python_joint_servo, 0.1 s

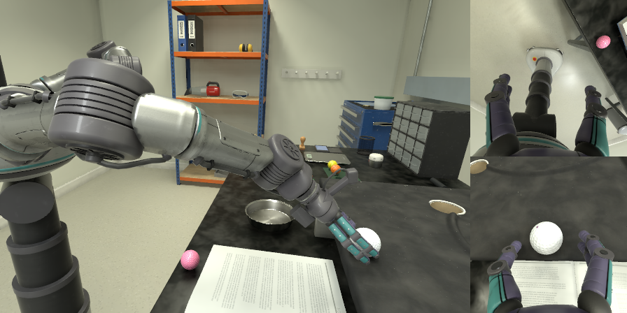R joints 131 68 24 78 59 37 -16, 416 -521 201, 57 -50 -65, -66 -76 0, 68, tips 0 -39 97, 8 40 98, -8 40 98. L joints 120 7 84 109 118 79 8, 224 -31 262, 0 0 -100, 0 -100 0, 83, tips 0 50 96, 8 -49 97, -8 -49 97. Torso joints 321. Camera 65 -697 433, 55 78 -30, 82 -57 2
right.servo_j([2.282, 1.180, 0.411, 1.365, 1.028, 0.638, -0.286])
right.gripper.move(0.068)
right.move_thumb(0.000, -0.039, 0.097)
right.move_index(0.008, 0.040, 0.098)
right.move_middle(-0.008, 0.040, 0.098)
left.servo_j([2.100, 0.130, 1.471, 1.905, 2.065, 1.387, 0.131])
left.gripper.move(0.083)
left.move_thumb(0.000, 0.050, 0.096)
left.move_index(0.008, -0.049, 0.097)
left.move_middle(-0.008, -0.049, 0.097)
torso.move(0.321)

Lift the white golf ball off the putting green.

right.servo_j([2.208, 1.141, 0.423, 1.292, 1.065, 0.581, -0.288])
right.gripper.move(0.066)
right.move_thumb(0.000, -0.038, 0.096)
right.move_index(0.008, 0.038, 0.097)
right.move_middle(-0.008, 0.038, 0.097)
